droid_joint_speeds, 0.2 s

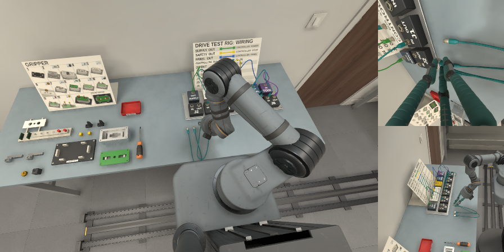R joints 70 -106 69 134 33 -66 -80, 455 18 67, 55 13 -83, -69 -48 -54, 17. Torso joints 892. Base. Head -8 62. Camera 4 159 907, 46 -7 -88, -14 -99 0

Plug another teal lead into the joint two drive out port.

[0.24, 0.54, -0.25, -0.06, -1.14, 0.30, 1.05, 1.00, 0.000, 0.000, 0.000, 0.00, 0.00, 0.00]
